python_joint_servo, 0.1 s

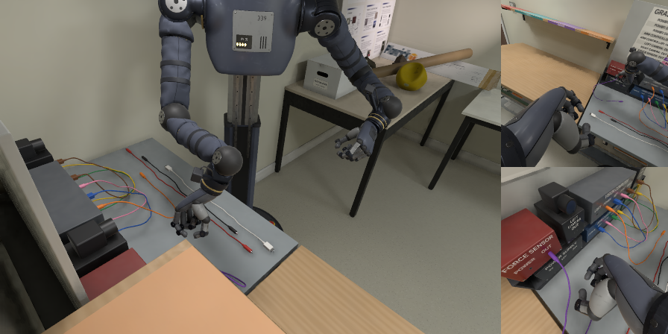R joints 29 4 -34 76 -13 -102 155, 591 -172 182, 56 4 -83, -41 -86 -31, 10, tips 18 29 107, 18 65 108, 6 44 74, -10 40 66, -22 39 60. L joints -29 43 17 119 94 -56 2, 359 253 294, -12 -75 -65, -99 16 -1, 13, tips 17 -27 107, 17 -67 108, 6 -44 74, -10 -40 66, -21 -39 60. Torso joints 881. Base. Camera 1105 -101 786, -80 10 -59, 8 99 6
right.servo_j([0.515, 0.078, -0.594, 1.322, -0.220, -1.777, 2.713])
right.gripper.move(0.010)
right.move_thumb(0.018, 0.029, 0.107)
right.move_index(0.018, 0.065, 0.108)
right.move_middle(0.006, 0.044, 0.074)
right.move_ring(-0.010, 0.040, 0.066)
right.move_little(-0.022, 0.039, 0.060)
left.servo_j([-0.507, 0.747, 0.305, 2.075, 1.642, -0.978, 0.033])
left.gripper.move(0.013)
left.move_thumb(0.017, -0.027, 0.107)
left.move_index(0.017, -0.067, 0.108)
left.move_middle(0.006, -0.044, 0.074)
left.move_ring(-0.010, -0.040, 0.066)
left.move_little(-0.021, -0.039, 0.060)
torso.move(0.881)
base.move(0.000, 0.000, 0.000)

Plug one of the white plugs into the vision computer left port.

right.servo_j([0.478, 0.081, -0.674, 1.373, -0.258, -1.765, 2.661])
right.gripper.move(0.011)
right.move_thumb(0.018, 0.028, 0.107)
right.move_index(0.017, 0.065, 0.108)
right.move_middle(0.007, 0.043, 0.074)
right.move_little(-0.021, 0.039, 0.060)
left.move_middle(0.006, -0.044, 0.075)
left.move_ring(-0.010, -0.040, 0.067)
